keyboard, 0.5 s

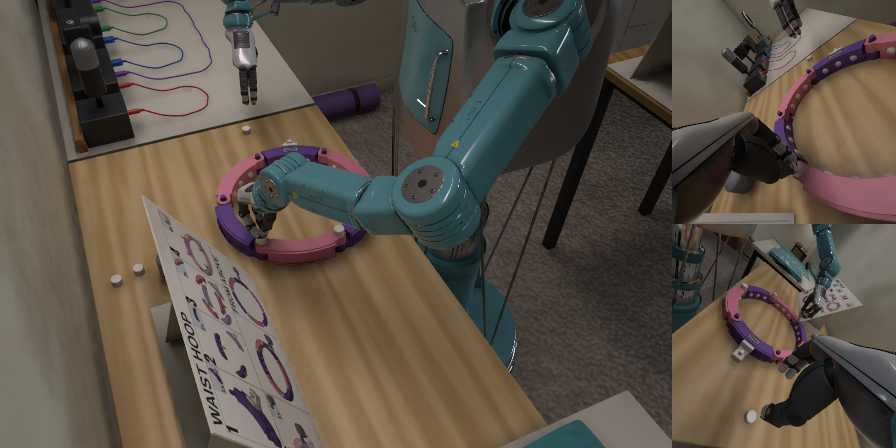R -192 770 1215, 0 100 1, 10 1 -100, 53, tips 15 13 125, 21 80 125, 4 81 126. L -138 824 822, 0 100 0, 71 0 -70, 0, tips 15 -41 124, 21 -50 126, 4 -49 125. Base. Camera 897, 0 70 71, 100 0 0

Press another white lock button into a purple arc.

R> x1 L> f9 thumb 0 3 1 index 0 -3 1 middle 0 -1 1
